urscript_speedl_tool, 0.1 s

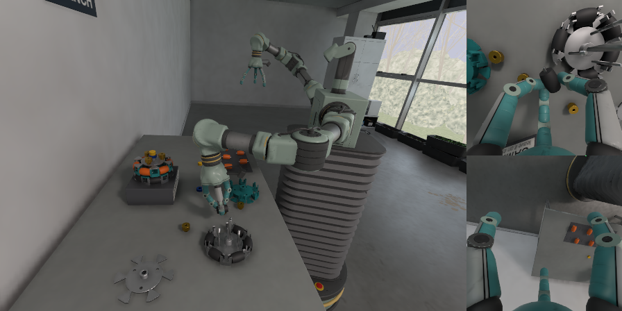R 140 147 1482, 0 100 0, -20 0 -98, 142, tips 0 -82 147, 71 41 147, -71 41 147. L -13 445 594, 21 97 -9, 21 -13 -97, 16, tips 0 32 147, 7 -4 145, -7 -4 145. Base. Camera 513, 3 41 91, 100 -7 0

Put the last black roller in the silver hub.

speedl(in_tool([0.000, 0.000, 0.000, 0.00, 0.00, 0.00]), a=5) # right
rq_move(0) # right
set_thumb([0.000, 0.000, 0.000]) # right
set_index([0.000, 0.000, 0.000]) # right
set_middle([0.000, 0.000, 0.000]) # right
speedl(in_tool([-0.036, 0.061, 0.046, -0.02, -0.02, -0.40]), a=5) # left
rq_move(253) # left
set_thumb([0.000, 0.000, 0.000]) # left
set_index([0.000, 0.000, 0.000]) # left
set_middle([0.000, 0.000, 0.000]) # left
set_base([0.000, 0.000, 0.00])
